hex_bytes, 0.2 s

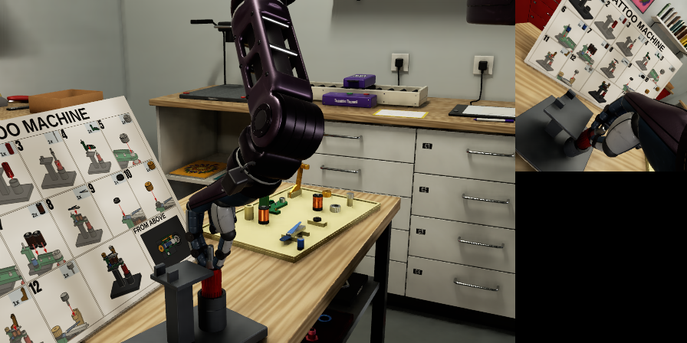R -59 292 652, -4 100 -1, -78 -2 62, 6, tips 12 29 104, 20 47 105, 5 48 105, -8 36 47, -18 35 43. Base. Camera 402, 0 27 96, 100 0 0

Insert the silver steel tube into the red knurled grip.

800800800800800800E237F578E81A80884281180984C80F800800800800800800800800800
